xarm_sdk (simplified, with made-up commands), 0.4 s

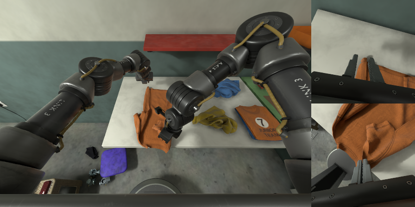R 367 -46 881, 11 16 -98, 83 -56 0, 2. L 795 72 883, 57 0 -82, 1 -100 0, 28. Base. Head 0 49. Camera 129 0 1392, 66 0 -75, 0 -100 0
right.set_servo_cartesian([367.4, -46.3, 880.9, 179.8, -11.4, 55.9])
right.set_gripper_position(15)
left.set_servo_cartesian([795.4, 72.1, 883.1, 179.9, -34.4, 0.5])
left.set_gripper_position(216)
base.move(0.0, 0.0, 0.0)
head.move(-0.1, 48.7)

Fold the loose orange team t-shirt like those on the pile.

right.set_servo_cartesian([363.8, -50.4, 875.8, 180.1, -11.3, 60.5])
right.set_gripper_position(4)
left.set_servo_cartesian([795.3, 72.1, 883.4, 179.9, -34.4, 0.5])
base.move(0.1, 0.0, 0.0)
